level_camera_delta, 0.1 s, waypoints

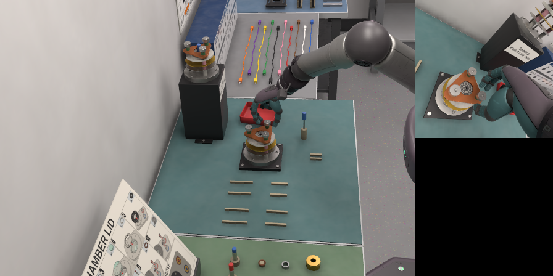R 98 1056 1480, 0 100 0, -88 0 47, 36, tips 15 21 124, 23 73 125, 6 73 125, -10 41 66, -21 39 60. Base. Camera 1180, -5 60 80, 100 8 0

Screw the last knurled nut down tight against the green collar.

R501500500500485500501t500500500i500500500m500500500r500500500l499500500 B500500500
